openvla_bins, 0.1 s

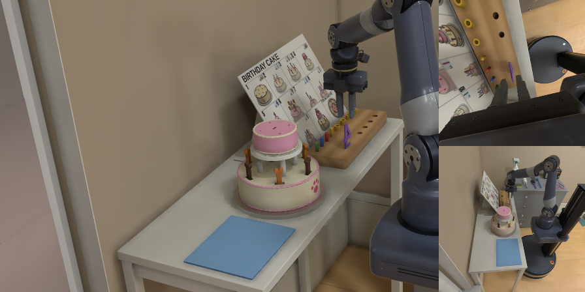R 353 -92 1962, 10 91 41, 86 12 -49, 21. Base. Camera 1740, -11 -90 -41

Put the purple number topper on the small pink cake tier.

128 130 129 128 128 128 48 128 128 128
